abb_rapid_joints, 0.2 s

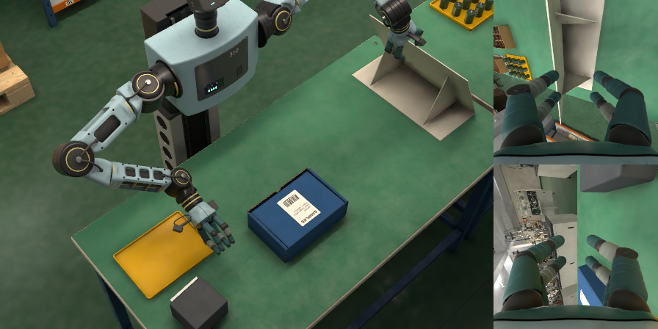R joints 69 85 -118 136 -30 -56 -70, 451 -287 936, 92 0 -40, -40 0 -92, 30, tips 19 -23 131, 19 23 131, -19 23 131, -19 -23 131. L joints 20 111 -14 112 -94 96 -75, 366 535 1121, 0 44 -90, 0 -90 -44, 48, tips 18 33 131, 19 -32 131, -19 -31 131, -19 31 131. Torso joints 733. Base. Camera 1193 -817 2500, -46 39 -80, 65 76 -1
T_ROB_R: MoveAbsJ [69.4,84.5,-117.8,136.3,-30.1,-56.2,-69.6], vmax, fine, tool0;
T_ROB_R: g_MoveTo 30.4;
T_ROB_R: Set_thumb [18.6,-23.4,130.9];
T_ROB_R: Set_index [18.6,23.2,131.5];
T_ROB_R: Set_middle [-18.6,23.0,131.2];
T_ROB_R: Set_ring [-18.6,-23.2,131.2];
T_ROB_L: MoveAbsJ [19.8,111.0,-14.3,112.0,-94.3,95.6,-75.4], vmax, fine, tool0;
T_ROB_L: g_MoveTo 48.1;
T_ROB_L: Set_thumb [18.5,32.8,131.1];
T_ROB_L: Set_index [18.6,-31.5,131.2];
T_ROB_L: Set_middle [-18.6,-31.4,131.2];
T_ROB_L: Set_ring [-18.6,31.4,131.2];
Set_torso [733.1];
Set_base [0.0,0.0,0.0];

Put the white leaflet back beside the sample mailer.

T_ROB_R: g_MoveTo 30.3;
T_ROB_R: Set_thumb [18.6,-22.9,131.7];
T_ROB_R: Set_index [18.6,23.3,131.4];
T_ROB_R: Set_middle [-18.6,23.1,131.2];
T_ROB_R: Set_ring [-18.6,-23.3,131.2];
T_ROB_L: MoveAbsJ [23.0,113.5,-22.6,110.0,-98.1,90.5,-78.5], vmax, fine, tool0;
T_ROB_L: g_MoveTo 52.5;
T_ROB_L: Set_thumb [18.5,34.5,130.9];
T_ROB_L: Set_index [18.6,-34.2,131.0];
T_ROB_L: Set_middle [-18.6,-34.1,131.0];
T_ROB_L: Set_ring [-18.6,34.0,131.0];
Set_base [0.2,0.0,0.0];
